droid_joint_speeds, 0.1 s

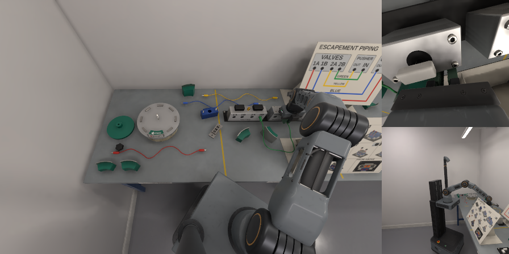R joints -6 59 69 -12 48 -22, 652 30 56, 10 -14 -98, 57 -80 18, 12. Torso joints 573. Base. Head 35 60. Camera -5 205 734, 41 29 -87, 57 -82 0

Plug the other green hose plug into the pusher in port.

[-0.02, 0.08, -0.16, 0.00, 0.08, 0.01, 0.74, 0.000, 0.000, 0.000, 0.00, 0.00, 0.00]
